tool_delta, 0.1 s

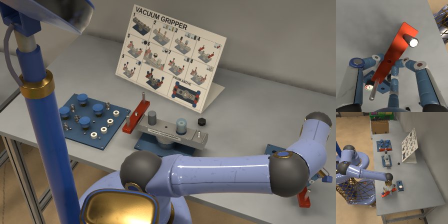R 416 1087 847, 0 100 0, -100 0 4, 21, tips 0 -28 147, 8 12 141, -6 12 141. Base. Camera 1145, 1 68 73, 100 -1 0

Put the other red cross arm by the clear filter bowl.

R500502483500500500486t500524490i491487493m509485491
